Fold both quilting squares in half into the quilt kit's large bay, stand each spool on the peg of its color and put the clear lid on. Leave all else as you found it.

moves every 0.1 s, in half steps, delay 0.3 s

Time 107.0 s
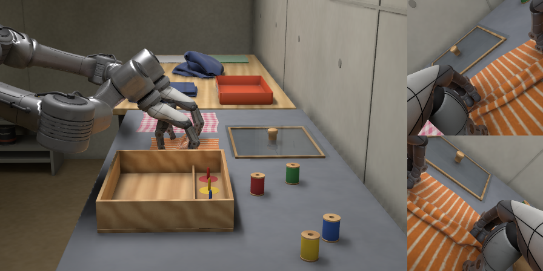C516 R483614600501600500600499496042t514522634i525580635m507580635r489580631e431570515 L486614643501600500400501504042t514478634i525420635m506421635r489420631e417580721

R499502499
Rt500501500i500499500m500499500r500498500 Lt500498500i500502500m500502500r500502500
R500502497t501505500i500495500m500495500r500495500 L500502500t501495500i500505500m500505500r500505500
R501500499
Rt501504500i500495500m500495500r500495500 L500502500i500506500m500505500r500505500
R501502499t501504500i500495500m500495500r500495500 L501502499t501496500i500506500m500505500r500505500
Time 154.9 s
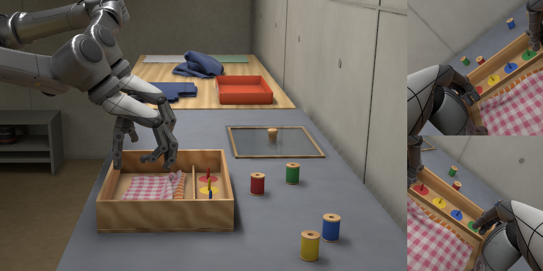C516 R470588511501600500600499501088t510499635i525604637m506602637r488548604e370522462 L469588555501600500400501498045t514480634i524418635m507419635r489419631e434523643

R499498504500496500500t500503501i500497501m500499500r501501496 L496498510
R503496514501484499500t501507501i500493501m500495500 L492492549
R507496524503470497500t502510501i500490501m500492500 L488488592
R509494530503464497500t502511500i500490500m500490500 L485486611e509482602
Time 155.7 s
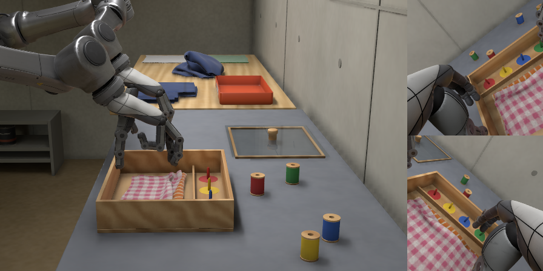C516 R472588516502600502598498520086t510501634i526601636m506604636r490543572e372522462 L467587571502600499400502498045t514480634i524418635m507419635r489419631e436520660

R509496527503464497500t502510500i500490500m500489500 L482486614e475488607
R509496530503464497500t502510500i500489500m500489500 L485486614e468490606
R511496528501462499500t501508500i500495500m500495500e537496515 L484486613e463494605
R511496528501462499500t500502500i500496500m500496500 L484486613e454494605
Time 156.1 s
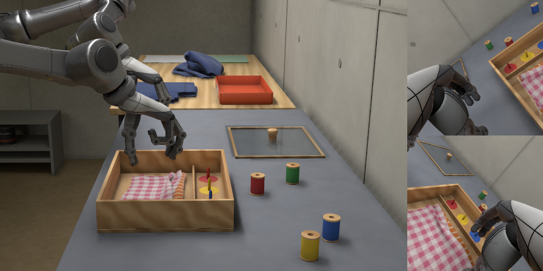C516 R474588521502600504588496547062t512512634i526589636m506590635r490543572e375522464 L464584594501600499400501499045t514480634i524418635m507419635r489419631e434517683

R509496527501462499500t500502500m500497500 L484486613
R509496527503462497500t500502500i500497500r500500499 L484484613
R509496527503464497500t500501500i500499500m500499500r499500500 L485484611
R509496527501462499500t500501500i500499500m500499500 L484486613e420498596
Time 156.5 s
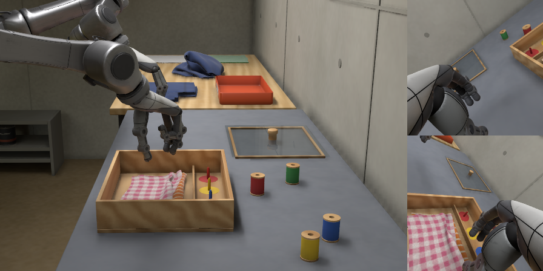C516 R477588527503600506571494570043t514522634i526580636m506581635r490543572e382521466 L461581619501600499400501499045t514480634i524418635m507419635r489419631e425515707

R511496528501462499500i500501500m501500500 L482486611e414498589
R511496528503462497500 L484486613e407502585
R509498527501464499500r501500500 L485486611e404502573
R511498528501464499500 L484486610501500501500e400504566
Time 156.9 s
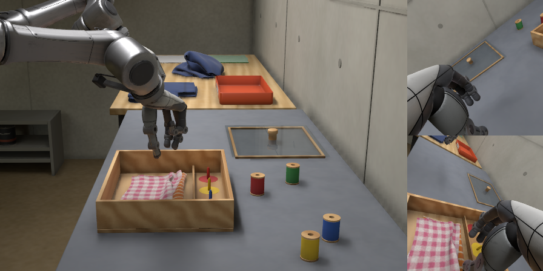C516 R479587533502600509549491587039t514523634i526578636m506578635r489543571e390524469 L458578643501600499400501499045t514480634i524418635m507419635r489419631e410515730

R511498528501464499500 L484486610e397506558
R509498527501464499500 L485486609e397504546
R509496524503464497500 L485486603e405504536
R505498514501478499500 L490490562
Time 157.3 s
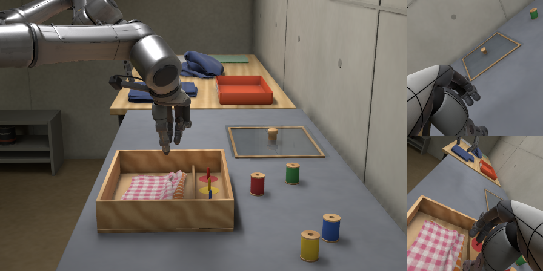C516 R482587539501599511522489597039t514523634i526578636m507578635r489543571e400529475 L455575667501600500400501499045t514480634i524418635m507419635r489419631e387515747

L495496521
hold
R499498499
L499498499
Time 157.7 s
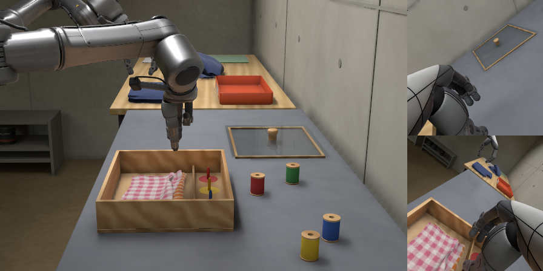C516 R484586544500599513499487599039t514523634i526579636m507578635r490543571e408532480 L452573687500600500400500499045t514480634i524418635m507419635r489419631e368516755

hold
L499498499
hold
hold
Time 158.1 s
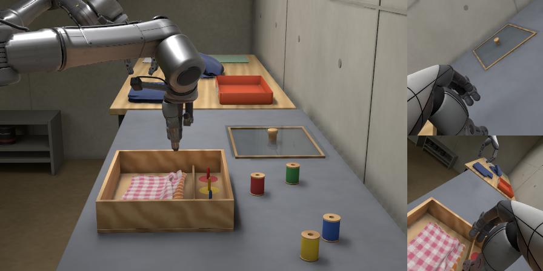C516 R484587544500599512499488599039t514523634i526579636m507578635r490543571e408532481 L452573687500600500400500499045t514480634i524418635m507419635r489419631e367516755

L499498499
hold
hold
B503500500
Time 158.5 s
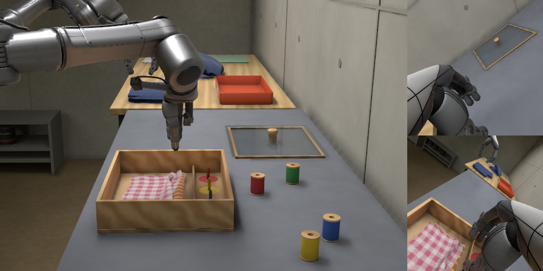C516 R484587544500599512499488599039t514523634i526579636m507578635r490543571e408532481 L452573687500600500400500499045t514480634i524418635m507419635r489419631e368516755

B510500500
B521499500
B532498500
B540497500
B546497500
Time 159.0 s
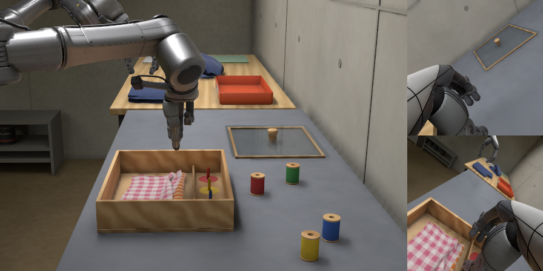C516 R485586544500599512499488599039t514523634i526579636m507578635r490543571e410532481 L454573687501600500400501499045t514480634i524418635m507419635r489419631e370516755

B549497501
B549497501
B548498500
B543498500
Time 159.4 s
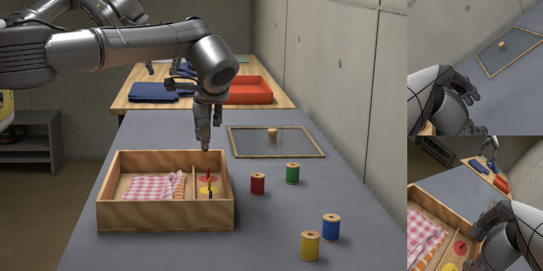C516 R503587543500599512499488599039t514523634i526579636m507578635r490543571e427532480 L471573686500600500400500499045t514480634i524418635m507419635r489419631e387516754

B535498500
B525498500
B514499500
hold
